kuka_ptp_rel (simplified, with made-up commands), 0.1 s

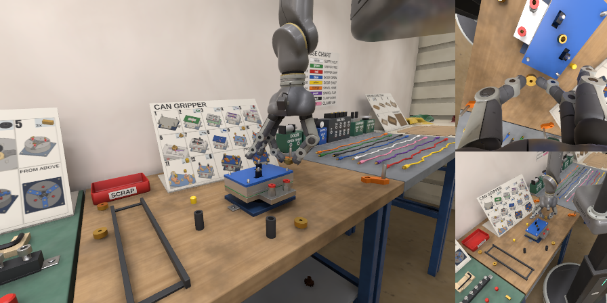R joints -47 43 2 136 16 -1 -38, 288 266 103, 1 4 -100, 32 95 4, 18, tips 0 -22 176, 30 102 174, 0 20 178, -30 94 177. Torso joints 989. Base. Camera -267 293 241, 95 24 -22, 23 -97 -6

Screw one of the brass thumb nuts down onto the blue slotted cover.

PTP_REL {A1 -3.82, A2 -1.55, A3 -0.23, A4 0.37, A5 -2.36, A6 1.56, A7 -1.89}
GRIP(2.6)
